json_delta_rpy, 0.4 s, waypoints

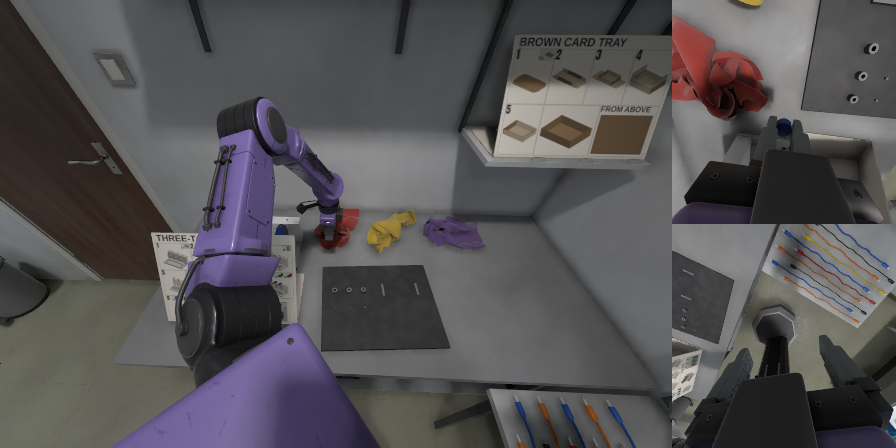R 392 -161 492, 0 0 -100, 0 -100 0, 94. L 429 544 144, 0 -1 -100, -65 -76 0, 21. Base. Head 53 45. Camera 99 65 782, 42 56 -71, 80 -60 0

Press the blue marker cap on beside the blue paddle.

{"right": {"position": {"x": 0.1, "y": 0.0, "z": 0.2}}, "left": {"position": {"x": -35.1, "y": 103.6, "z": 12.1}, "rotation": {"roll": 0.2, "pitch": -0.2, "yaw": 42.8}, "grip": 0.11}, "base": {"forward": 0.1, "left": -0.2, "turn_left": 0.0}}
